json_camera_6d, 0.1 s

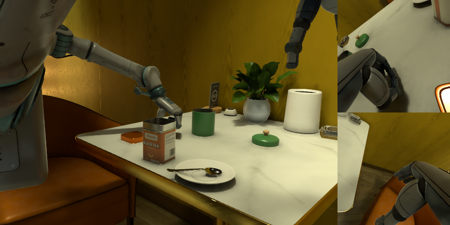R 233 -79 438, -1 98 21, 95 -5 30, 93, tips 15 -10 122, 21 103 119, 4 105 123, -13 105 119, -28 102 98. L 1 75 1053, -6 98 18, -90 -13 42, 0, tips 17 -39 104, 20 -52 102, 7 -35 85, -8 -31 76, -18 -32 68. Camera 1058, 2 -98 -21
{"right": {"position": [0.233, -0.079, 0.438], "rotation": [-0.303, -0.203, 0.931, 0.953, -0.050, 0.299], "gripper": 0.093, "thumb": [0.015, -0.010, 0.122], "index": [0.021, 0.103, 0.119], "middle": [0.004, 0.105, 0.123], "ring": [-0.013, 0.105, 0.119], "little": [-0.028, 0.102, 0.098]}, "left": {"position": [0.001, 0.075, 1.053], "rotation": [-0.431, 0.133, -0.893, -0.901, -0.129, 0.415], "gripper": 0.000, "thumb": [0.017, -0.039, 0.104], "index": [0.020, -0.052, 0.102], "middle": [0.007, -0.035, 0.085], "ring": [-0.008, -0.031, 0.076], "little": [-0.018, -0.032, 0.068]}}

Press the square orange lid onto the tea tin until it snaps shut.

{"right": {"position": [0.233, -0.079, 0.438], "rotation": [-0.303, -0.203, 0.931, 0.953, -0.050, 0.299], "gripper": 0.093, "thumb": [0.015, -0.010, 0.122], "index": [0.021, 0.103, 0.119], "middle": [0.004, 0.105, 0.123], "ring": [-0.013, 0.105, 0.119], "little": [-0.028, 0.101, 0.098]}, "left": {"position": [0.003, 0.072, 1.053], "rotation": [-0.431, 0.133, -0.893, -0.901, -0.130, 0.415], "gripper": 0.001, "thumb": [0.018, -0.039, 0.103], "index": [0.020, -0.052, 0.102], "middle": [0.007, -0.036, 0.085], "ring": [-0.008, -0.030, 0.076], "little": [-0.017, -0.032, 0.069]}}
